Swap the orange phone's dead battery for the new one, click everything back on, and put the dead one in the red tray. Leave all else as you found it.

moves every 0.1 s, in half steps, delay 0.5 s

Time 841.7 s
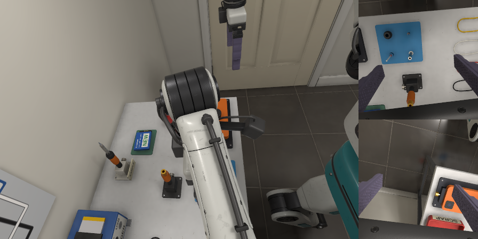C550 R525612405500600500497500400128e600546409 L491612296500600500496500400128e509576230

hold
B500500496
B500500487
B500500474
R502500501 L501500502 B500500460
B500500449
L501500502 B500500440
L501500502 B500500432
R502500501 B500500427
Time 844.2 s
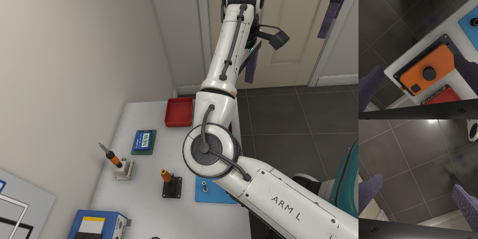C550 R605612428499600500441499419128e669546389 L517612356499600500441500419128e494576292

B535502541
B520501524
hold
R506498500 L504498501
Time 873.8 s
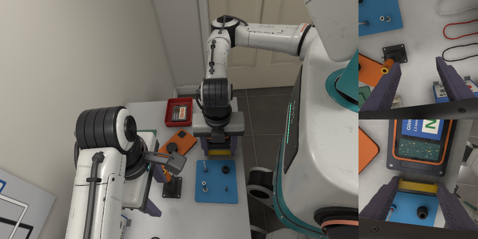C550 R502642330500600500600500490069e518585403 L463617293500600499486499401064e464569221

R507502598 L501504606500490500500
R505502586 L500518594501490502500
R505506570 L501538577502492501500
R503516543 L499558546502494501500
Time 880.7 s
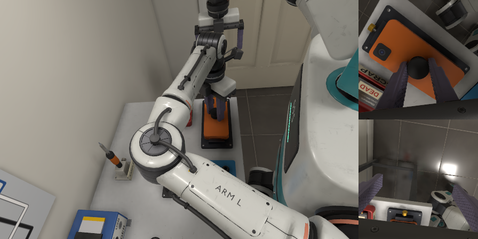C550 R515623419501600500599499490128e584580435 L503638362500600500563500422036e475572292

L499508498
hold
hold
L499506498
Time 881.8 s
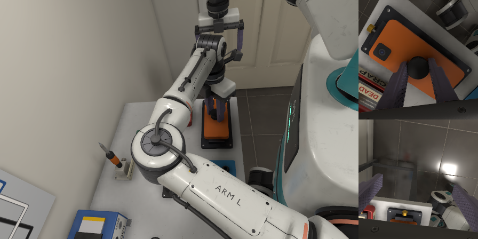C550 R515623419501600500599499490128e584580435 L503640362500600500563500422036e475573292

hold
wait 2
L498498501500500500540
L501478502500500500540
L502452501500500500540e506466498
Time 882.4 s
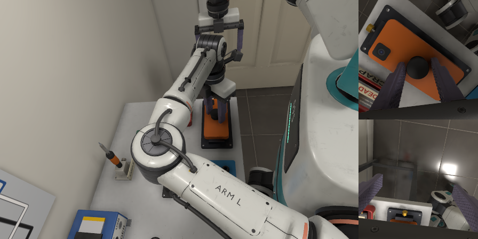C550 R515623419501600500599499490128e584580435 L503640361500600499563499422064e475573292

L502428499500500500524e508458498
L498418501e507462496
L500430500e508468498
L500452500e508474500
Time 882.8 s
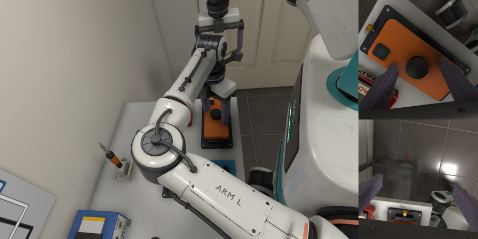C550 R514623419501600500599499490128e584580435 L503639362500600499563499422096e475572292

L500476500
hold
hold
hold
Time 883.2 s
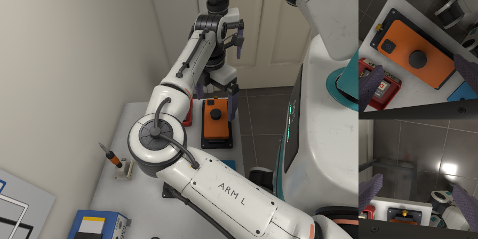C550 R514623419501600500599499490128e584580435 L503623362500600500563500422128e477564292

hold
hold
hold
hold
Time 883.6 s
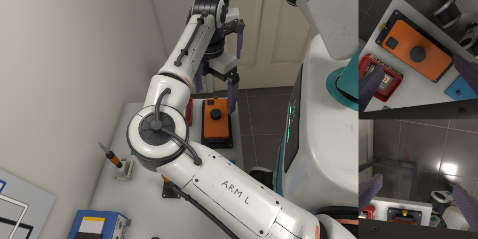C550 R514623419501600500599499490128e584580435 L503619362500600499563500422128e477562292

hold
hold
hold
hold
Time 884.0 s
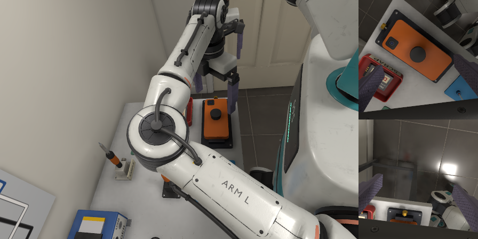C550 R514623419501600500599499490128e584580435 L503619362500600499563500422128e477562292

hold
hold
hold
hold
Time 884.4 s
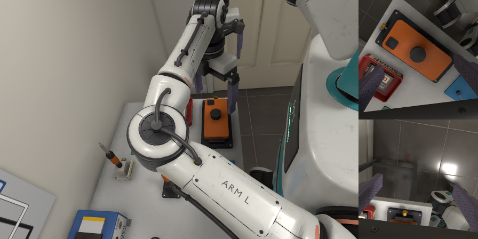C550 R514623419501600500599499490128e584580435 L503619362500600499563500422128e477562292

done
